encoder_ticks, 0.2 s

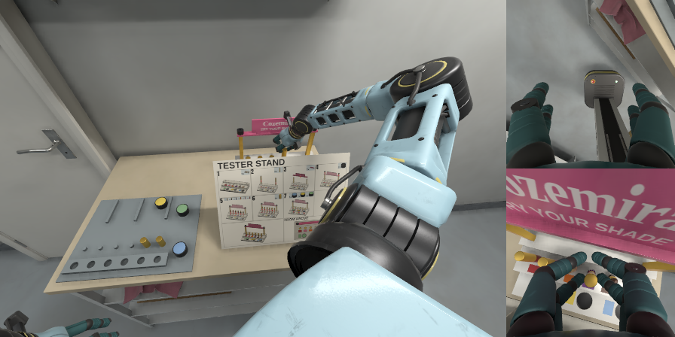R joints 7 107 -45 92 88 -24 125, 424 -644 155, 46 -26 -85, -50 -87 0, 6, tips 19 -13 130, 19 9 129, -19 16 131, -19 -16 131. L joints 49 47 -67 119 -118 96 -24, 383 149 119, 0 0 -100, 0 -100 0, 112, tips 19 66 131, 19 -66 131, -19 -66 131, -19 66 131. Torso joints 813. Base. Head -50 45. Camera 105 -65 666, 45 -55 -70, -77 -64 0
2129,3268,1534,3094,3047,1775,3472,6,19,-13,130,19,9,129,-19,16,131,-19,-16,131,2604,2578,1287,3407,708,3136,1772,112,19,66,131,19,-66,131,-19,-66,131,-19,66,131,813,0,0,2048,1475,2555

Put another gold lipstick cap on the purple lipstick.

2129,3259,1530,3083,3052,1786,3463,5,19,-12,130,19,9,129,-19,10,129,-19,-9,129,2604,2578,1287,3407,708,3136,1772,112,19,66,131,19,-66,131,-19,-66,131,-19,66,131,813,0,0,2048,1474,2555
